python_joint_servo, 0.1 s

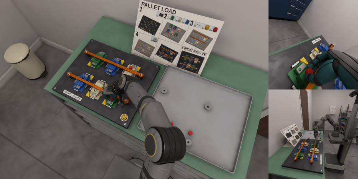R joints 3 41 47 96 9 38 -74, 391 339 66, 0 0 -100, -18 98 0, 12, tips 12 27 104, 20 51 105, 5 52 105. Torso joints 541. Base. Camera 162 25 869, 36 26 -90, 47 -88 -7
arm.servo_j([0.045, 0.716, 0.814, 1.676, 0.154, 0.665, -1.299])
arm.gripper.move(0.012)
arm.move_thumb(0.012, 0.027, 0.104)
arm.move_index(0.020, 0.051, 0.105)
arm.move_middle(0.005, 0.052, 0.105)
torso.move(0.541)
base.move(0.000, 0.000, 0.000)

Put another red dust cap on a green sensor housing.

arm.servo_j([0.045, 0.714, 0.815, 1.677, 0.154, 0.665, -1.298])
arm.move_thumb(0.012, 0.026, 0.104)
arm.move_index(0.020, 0.052, 0.105)
arm.move_middle(0.005, 0.053, 0.105)
